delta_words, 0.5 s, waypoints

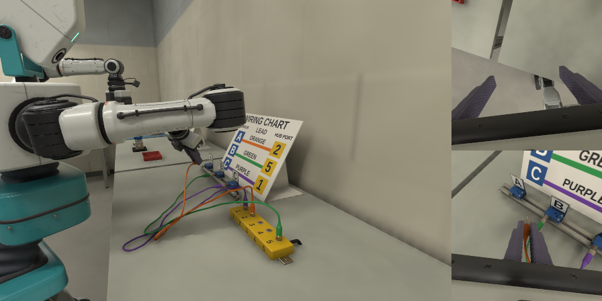R -119 254 928, 22 74 63, 80 24 -55, 12. L -451 146 1056, 0 100 0, 77 0 -63, 128. Base. Camera 363, -1 23 97, 100 2 0

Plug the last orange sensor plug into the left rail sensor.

R left 26 down 22 away 87 tipaway 1 cw 21 tipleft 1 close 12 L right 1 away 1 tipaway 0 B500500500
